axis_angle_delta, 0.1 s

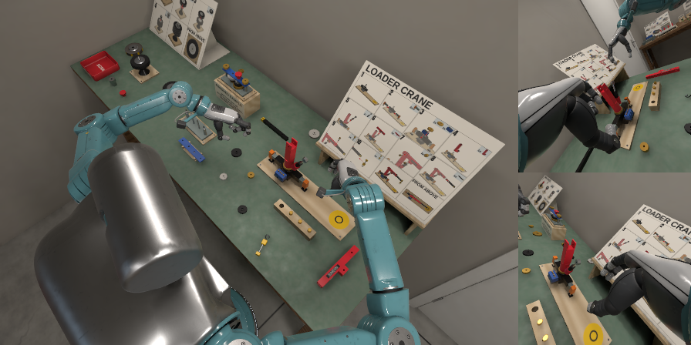R 547 -71 233, -3 32 -95, 87 48 14, 59, tips 15 10 125, 24 84 125, 7 84 125. L 464 247 205, 11 -41 -91, -64 67 -38, 31, tips 16 -15 107, 16 -78 108, 6 -44 74. Base. Camera 78 -275 1043, 35 39 -85, 74 -68 0

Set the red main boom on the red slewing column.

right position: -2.2 -4.8 -2.0; rotation: -0.20 -0.22 0.95 10.0; gripper: 6.0; thumb: 0.0 0.0 0.0; index: 0.0 0.0 0.0; middle: 0.0 0.1 0.0
left position: 0.0 0.0 0.0; rotation: 0.80 0.37 0.47 0.2; thumb: 0.0 0.0 0.0; index: 0.0 0.0 0.0; middle: 0.0 0.0 0.0
base: 0.0 0.0 0.0
